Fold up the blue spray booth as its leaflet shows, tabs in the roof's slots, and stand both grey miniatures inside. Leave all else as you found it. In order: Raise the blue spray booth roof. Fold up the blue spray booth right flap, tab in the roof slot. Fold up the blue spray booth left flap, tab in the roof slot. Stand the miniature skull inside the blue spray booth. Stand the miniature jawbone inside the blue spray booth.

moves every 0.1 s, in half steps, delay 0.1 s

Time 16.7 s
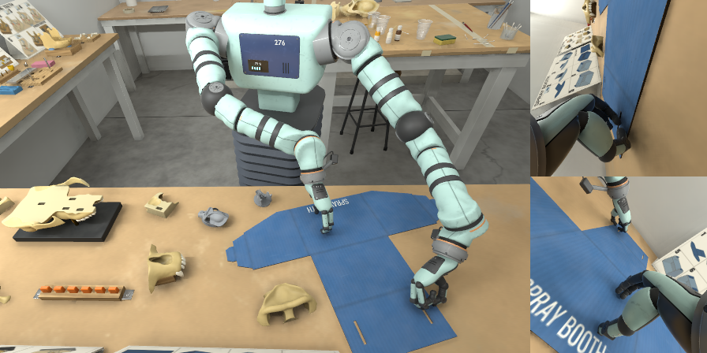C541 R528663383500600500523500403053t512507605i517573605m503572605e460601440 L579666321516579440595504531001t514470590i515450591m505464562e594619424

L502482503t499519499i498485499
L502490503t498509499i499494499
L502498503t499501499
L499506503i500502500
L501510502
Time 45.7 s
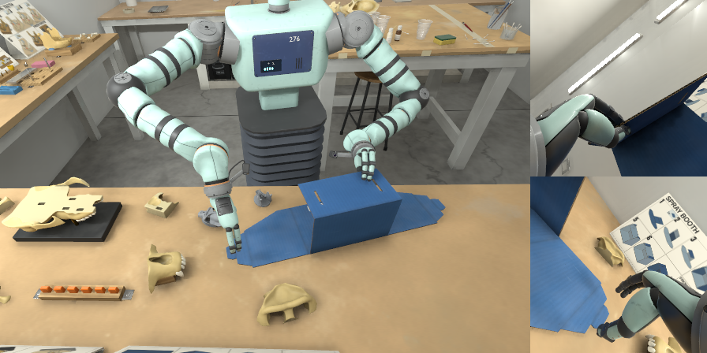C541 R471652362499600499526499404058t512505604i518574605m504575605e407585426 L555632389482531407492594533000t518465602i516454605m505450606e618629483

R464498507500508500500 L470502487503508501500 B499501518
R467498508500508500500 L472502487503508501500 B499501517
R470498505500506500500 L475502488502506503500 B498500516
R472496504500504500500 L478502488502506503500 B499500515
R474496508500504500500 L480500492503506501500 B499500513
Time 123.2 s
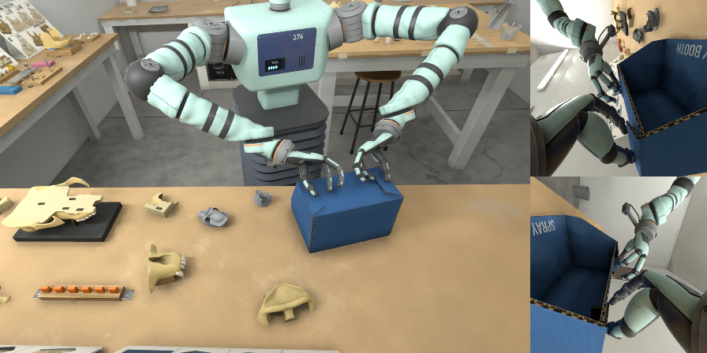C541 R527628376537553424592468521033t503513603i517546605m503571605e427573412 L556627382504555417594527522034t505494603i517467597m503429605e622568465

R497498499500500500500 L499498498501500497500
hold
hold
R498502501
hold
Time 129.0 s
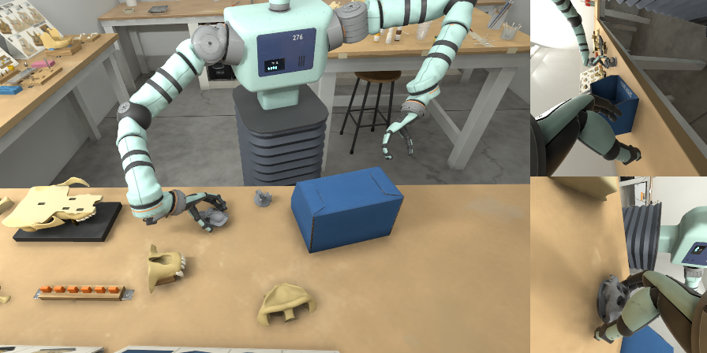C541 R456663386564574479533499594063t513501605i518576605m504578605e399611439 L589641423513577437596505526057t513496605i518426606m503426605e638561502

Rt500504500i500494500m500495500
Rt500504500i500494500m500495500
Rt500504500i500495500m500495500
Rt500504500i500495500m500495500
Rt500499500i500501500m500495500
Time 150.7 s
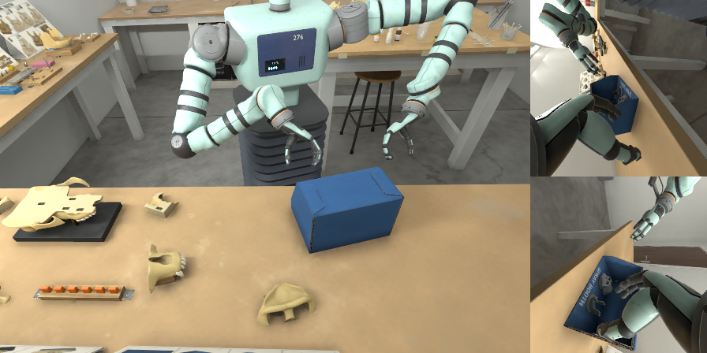C541 R516638413494574433599495487056t512505604i518574605m503573605e430635437 L589641423513577437596505526057t513496605i518426606m503426605e638561502

hold
hold
hold
hold
hold
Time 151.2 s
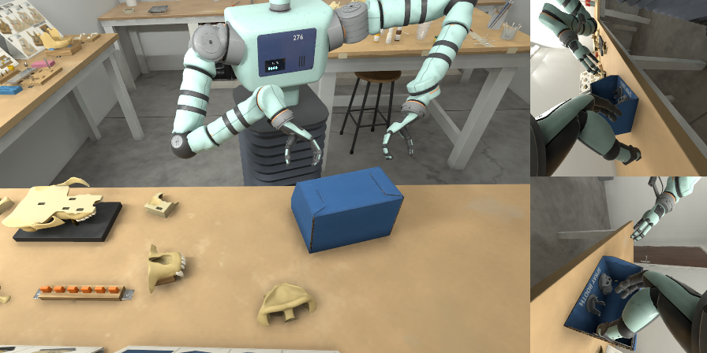C541 R516638414494574433599495487056t512505604i518574605m503573605e430635437 L589641423513577437596505526057t513496605i518426606m503426605e638561502

done
